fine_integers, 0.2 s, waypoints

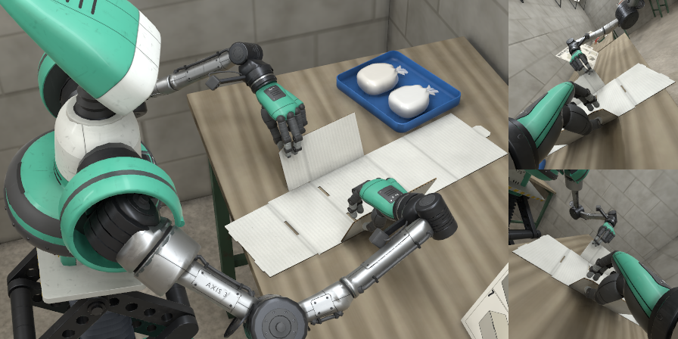R 498 -133 95, -12 39 -91, -27 87 41, 18, tips 15 31 124, 24 62 126, 6 65 125, -10 40 66, -22 39 60. L 423 117 93, 10 -35 -93, -28 89 -37, 20, tips 15 -30 125, 24 -64 126, 6 -65 125, -10 -40 66, -22 -39 59. Base. Camera 42 -1211 1253, 17 73 -66, 96 -27 -5
49846,-13291,9462,4460,-29824,-6333,1809,1530,3064,12448,2361,6250,12566,594,6497,12520,-1024,4037,6604,-2175,3939,5983,42301,11730,9340,-4550,30022,-5694,1982,1525,-2992,12458,2367,-6437,12568,640,-6511,12533,-974,-3985,6585,-2161,-3862,5941,0,0,0

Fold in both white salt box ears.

49810,-13177,9159,4443,-29840,-6349,1056,1525,3429,12443,2362,5656,12568,593,6059,12505,-1045,3989,6562,-2143,3957,5978,42240,11588,9096,-4543,30017,-5693,845,1575,-4095,12108,2320,-5777,12370,590,-5894,12334,-975,-4035,6491,-2104,-3915,5841,-9,-1,-2
